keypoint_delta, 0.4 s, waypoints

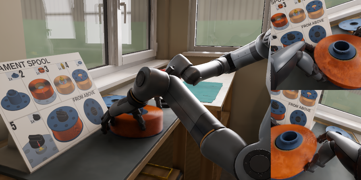R 39 311 966, -18 93 -33, -88 0 47, 95, tips 23 -11 122, 28 93 127, 6 107 125, -18 107 121. L -34 312 789, 10 93 35, 96 1 -29, 96, tips 22 11 122, 28 -96 126, 6 -107 125, -18 -107 121. Camera 361, 0 23 97, 100 1 0

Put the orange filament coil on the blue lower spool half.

R498494498510503508502504513t494499501i501509498 L500494503494502492503504489t498497500i499505501
